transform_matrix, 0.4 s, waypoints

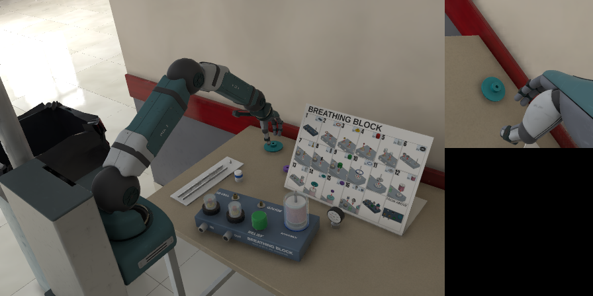R 756 64 108, 1 -9 -100, 98 19 -1, 51, tips 15 13 124, 21 79 125, 4 80 125. Base. Camera -354 -816 996, 58 61 -54, 66 -74 -12
matrix: -0.192 0.981 0.009 0.756 0.978 0.192 -0.087 0.064 -0.087 -0.007 -0.996 0.108; gripper: 0.051; thumb: 0.015 0.013 0.124; index: 0.021 0.079 0.125; middle: 0.004 0.080 0.125
base: 0.000 0.000 0.000

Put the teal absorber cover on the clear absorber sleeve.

matrix: -0.194 0.981 0.018 0.813 0.977 0.194 -0.086 0.109 -0.088 0.001 -0.996 0.075; gripper: 0.044; thumb: 0.015 0.020 0.124; index: 0.021 0.074 0.125; middle: 0.004 0.076 0.125
base: 0.000 0.000 0.001
